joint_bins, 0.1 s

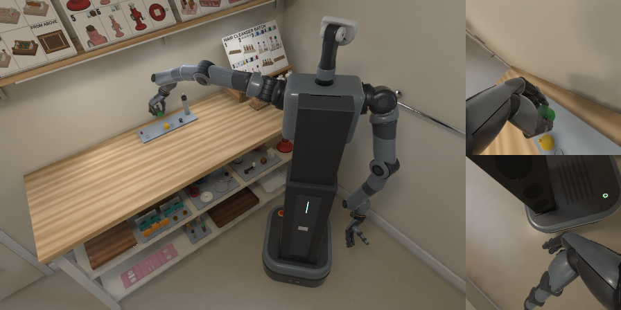R joints -22 20 -51 46 29 -41 -19, -119 -299 467, -80 -39 -46, 23 52 -82, 96, tips 17 -13 122, 29 106 123, 6 107 125, -18 107 121. L joints 59 98 -126 38 -60 46 -113, 265 881 956, 0 0 -100, 40 -92 0, 24, tips 17 -26 123, 25 -66 124, 6 -66 125, -14 -43 56. Torso joints 706. Base. Camera -935 98 1896, 68 20 -70, 21 -97 -8

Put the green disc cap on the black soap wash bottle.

128 128 128 129 127 128 129 255 128 128 128 128 128 128 128 128 128 128 128 128 147 134 132 133 105 149 143 24 128 128 128 128 128 128 128 128 128 128 128 128 128 128 128 128
